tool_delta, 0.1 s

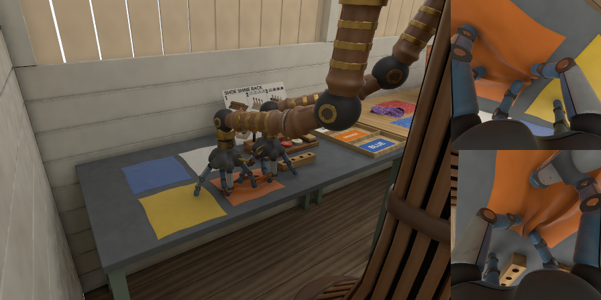R 168 624 1071, 1 100 0, -22 0 97, 27, tips 0 -25 176, 116 0 177, 0 21 174, -126 0 173. L -5 624 978, 0 100 -2, 23 -2 -97, 31, tips 0 27 176, 116 0 177, 0 -23 174, -116 0 177. Base. Camera 640, -1 42 91, 100 1 0

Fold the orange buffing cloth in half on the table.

R500501502499500500489t500506498i500500500m500495498r496500497 L500498502501500500487t500493497i499500500m500506497r500500500 B500500500
